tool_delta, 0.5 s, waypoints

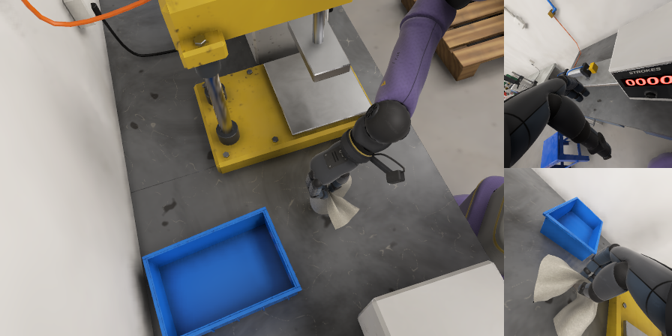R 67 758 334, -1 100 1, -97 -1 -24, 3, tips 16 30 106, 26 48 107, 7 48 107. L 462 618 56, 0 100 0, 48 0 88, 83, tips 17 11 104, 26 -92 107, 7 -92 107. Camera 868, -10 89 45, 99 11 0

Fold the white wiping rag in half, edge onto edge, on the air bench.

R515465518500501500497t500502499i500498500m500500500 L500500500500500500500
